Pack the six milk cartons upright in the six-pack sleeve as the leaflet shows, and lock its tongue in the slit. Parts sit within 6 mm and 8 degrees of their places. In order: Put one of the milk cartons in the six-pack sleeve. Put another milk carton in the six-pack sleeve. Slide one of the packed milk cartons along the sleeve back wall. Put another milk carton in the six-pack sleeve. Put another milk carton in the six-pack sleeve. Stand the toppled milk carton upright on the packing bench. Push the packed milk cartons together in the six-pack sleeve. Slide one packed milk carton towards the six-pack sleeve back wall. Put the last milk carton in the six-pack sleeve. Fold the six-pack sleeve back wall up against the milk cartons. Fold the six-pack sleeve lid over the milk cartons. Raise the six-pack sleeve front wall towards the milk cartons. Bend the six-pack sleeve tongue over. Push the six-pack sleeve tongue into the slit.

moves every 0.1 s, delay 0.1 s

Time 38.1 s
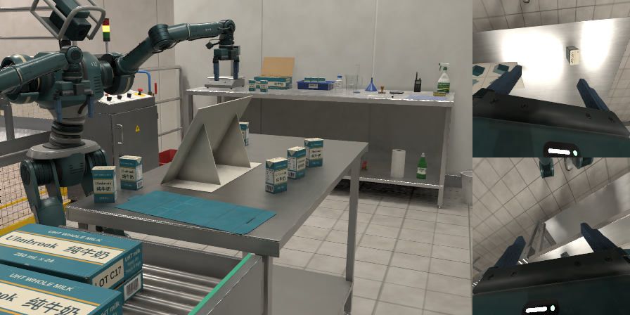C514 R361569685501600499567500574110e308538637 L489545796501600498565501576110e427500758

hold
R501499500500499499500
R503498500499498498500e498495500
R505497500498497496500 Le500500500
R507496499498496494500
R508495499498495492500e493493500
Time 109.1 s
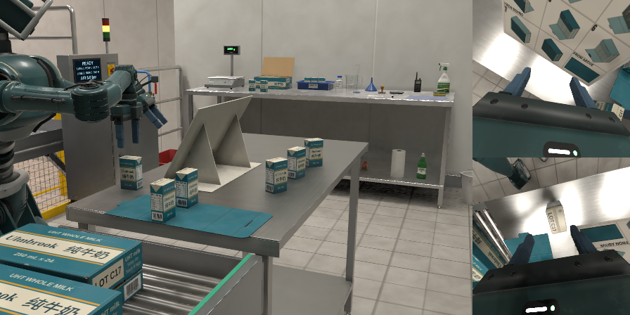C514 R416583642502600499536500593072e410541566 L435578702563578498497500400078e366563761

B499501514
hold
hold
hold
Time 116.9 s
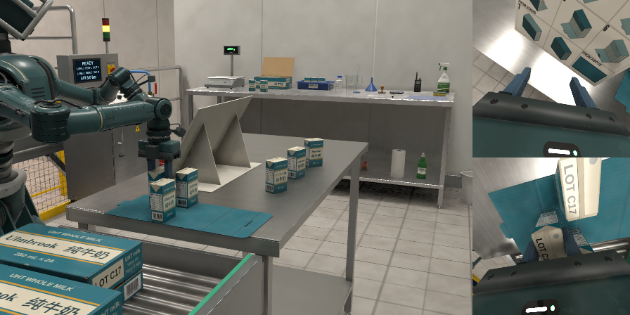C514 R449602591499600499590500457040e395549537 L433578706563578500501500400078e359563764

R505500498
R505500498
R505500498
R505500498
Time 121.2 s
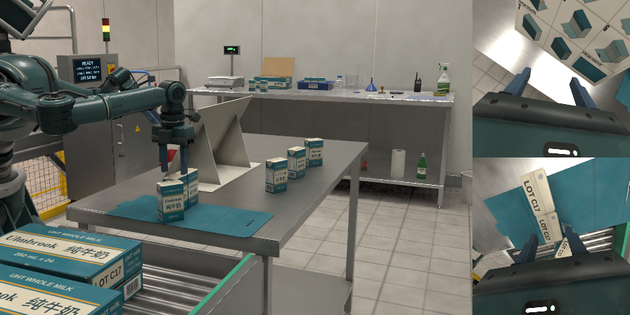C514 R460590584500600498587500451054e398544540 L432578706563578500501500400078e359563764

R497502482500517500500
R497502482500517500500
R496501482500517500500
R496501483500517500500
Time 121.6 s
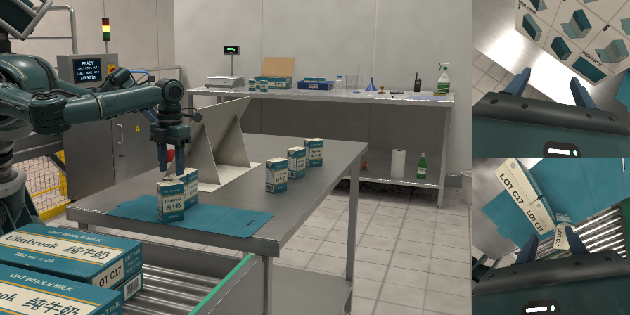C514 R458589576499600499571500429054e394544535 L432578706563578500501500400078e359563764

R497500484501516500500
R498501486500514500500
R498501489500511500500
R498501492500507501500
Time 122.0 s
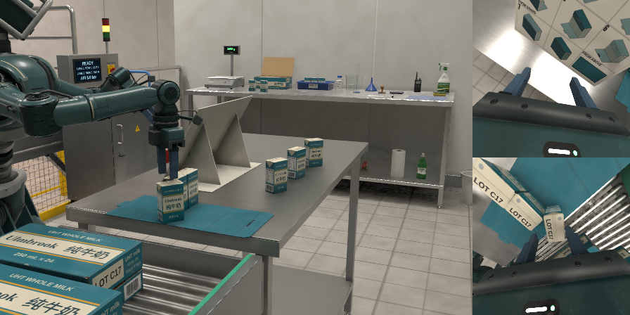C514 R457589570499600500555500417054e391544533 L432578706563578500501500400078e359563764

R499500496500504500500
hold
R500500500500500500500
hold
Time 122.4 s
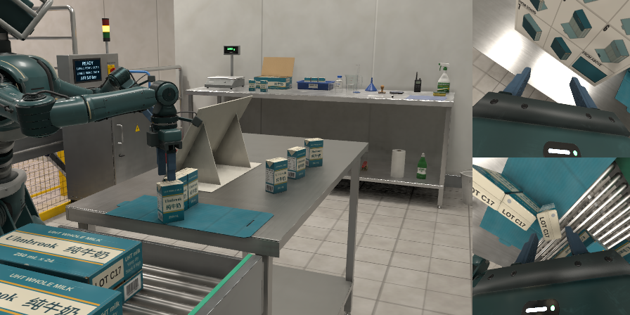C514 R457589568499600500549500413054e390544532 L432578706563578500501500400078e359563764

R500501500
R500508500
R500516500
R500523499
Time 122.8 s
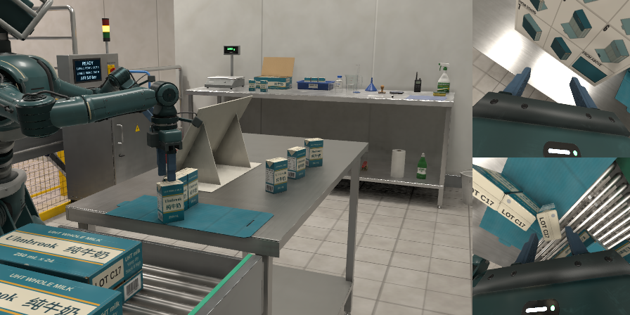C514 R457592568499600500549500413054e390545532 L432578706563578500501500400078e359563764

R500526499
R500525500499501500500
R499520501
R500511501500500500500
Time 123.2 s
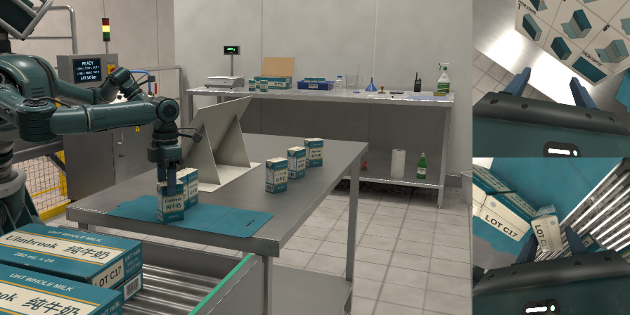C514 R457602567498600499548500412054e390548532 L432578706563578500501500400078e359563764

R500504500
hold
hold
R500500500500500500496
hold
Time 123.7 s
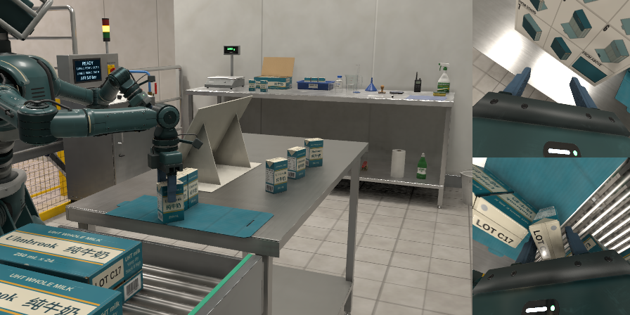C514 R457604567498600499549500413053e390549532 L432578706563578500501500400078e359563764

R500500500500500500496
R500499500500500500496
hold
R500500500500500500496
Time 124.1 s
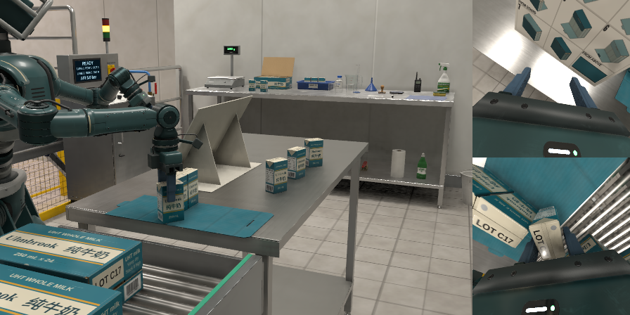C514 R457604567498600499549500413046e390549532 L432578706563578500501500400078e359563764

hold
R500500500500500500496
R500500500
R500500500500500500496
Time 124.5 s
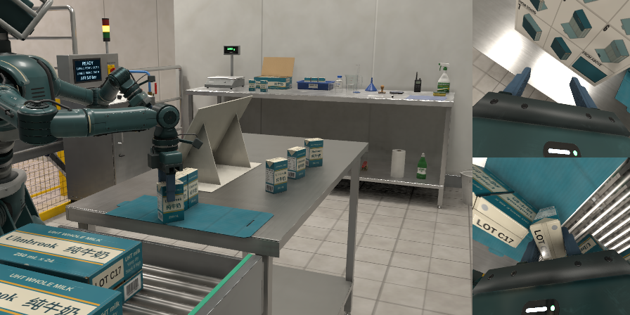C514 R457604568498600499549500413040e390549532 L432578706563578500501500400078e359563764

hold
R500500500500500500496
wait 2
R500498498
R500496496
R500495496500498500500
R499496498500496500500
R499497498500494500500
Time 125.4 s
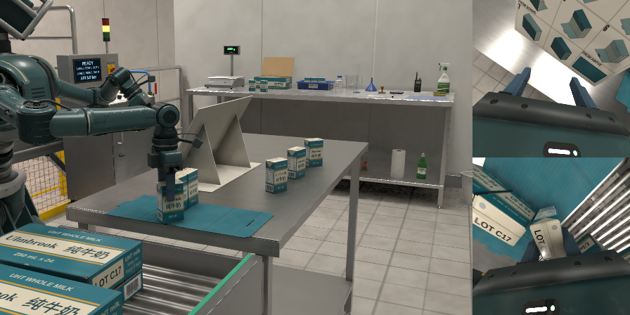C514 R457603566498600499550500413040e390548532 L433578706563578500501500400078e359563764

R499498499500493500500
R498498499500492500500
R498499499500491500500
R498499499500490499500
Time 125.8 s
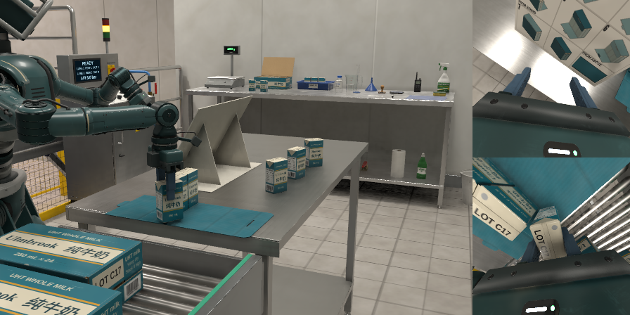C514 R456602566498600499558500419040e389548531 L433578706563578500501500400078e359563764

R498499499500490500500
R498499499500490500500
R499499499500491500500
R498499499500491500500
